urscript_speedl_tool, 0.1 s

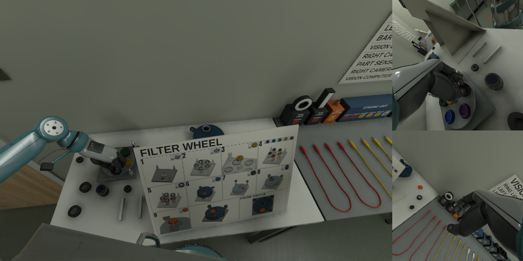R 507 277 264, 0 100 1, -22 0 98, 34, tips 15 22 124, 24 71 125, 6 71 125. L -287 570 281, 0 100 0, -100 0 0, 8, tips 15 -36 124, 24 -58 125, 6 -59 125. Base. Head 10 52. Camera 620, 0 79 62, 100 0 0

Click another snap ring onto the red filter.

speedl(in_tool([0.000, 0.000, 0.000, 0.00, 0.00, 0.00]), a=5) # right
rq_move(164) # right
set_thumb([0.000, 0.000, 0.000]) # right
set_index([0.000, 0.000, 0.000]) # right
set_middle([0.000, 0.000, 0.000]) # right
speedl(in_tool([0.000, 0.001, -0.041, 0.00, 0.00, 0.00]), a=5) # left
rq_move(222) # left
set_thumb([0.000, 0.000, 0.000]) # left
set_index([0.000, 0.000, 0.000]) # left
set_middle([0.000, 0.000, 0.000]) # left
set_base([0.000, 0.000, 0.00])
set_head([0.00, 0.00])
